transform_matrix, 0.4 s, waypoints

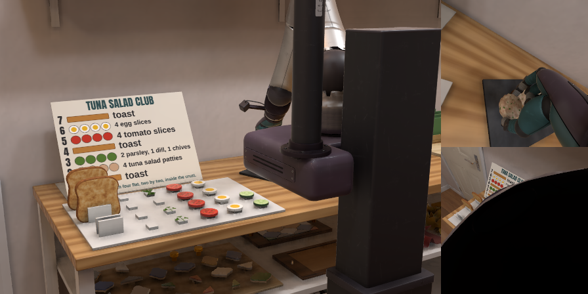R 626 -176 83, 0 0 -100, 97 -25 0, 27, tips 15 17 124, 14 73 125, 7 45 62, -10 42 56, -22 42 51. Base. Camera -831 708 529, 87 -44 -24, -45 -89 -1
matrix: 0.246 0.969 -0.001 0.626 0.969 -0.246 0.001 -0.176 0.001 -0.001 -1.000 0.083; gripper: 0.027; thumb: 0.015 0.017 0.124; index: 0.014 0.073 0.125; middle: 0.007 0.045 0.062; ring: -0.010 0.042 0.056; little: -0.022 0.042 0.051
base: 0.000 0.000 0.000

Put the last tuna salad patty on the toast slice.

matrix: 0.356 0.935 0.000 0.627 0.935 -0.356 -0.003 -0.254 -0.003 0.001 -1.000 0.073; gripper: 0.012; thumb: 0.016 0.028 0.123; index: 0.016 0.062 0.123; little: -0.021 0.041 0.051
